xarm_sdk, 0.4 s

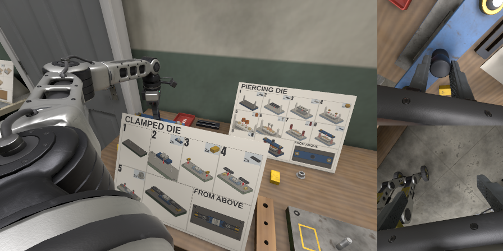R 304 -461 370, 0 0 -100, 0 -100 0, 110. L 363 641 146, 0 0 -100, -56 -83 0, 29. Base. Head 52 36. Camera 94 69 526, 50 64 -58, 79 -62 0
right.set_servo_cartesian([304.3, -460.9, 369.6, 180.0, 0.0, 0.0])
right.set_gripper_position(850)
left.set_servo_cartesian([363.2, 641.0, 145.8, 179.8, -0.1, -34.2])
left.set_gripper_position(228)
base.move(0.0, 0.0, 0.0)
head.move(51.8, 35.6)

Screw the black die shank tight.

right.set_servo_cartesian([304.4, -461.0, 369.8, 180.0, 0.0, 0.0])
left.set_servo_cartesian([364.0, 640.3, 146.8, 179.9, -0.1, -35.7])
left.set_gripper_position(340)
head.move(51.7, 35.6)
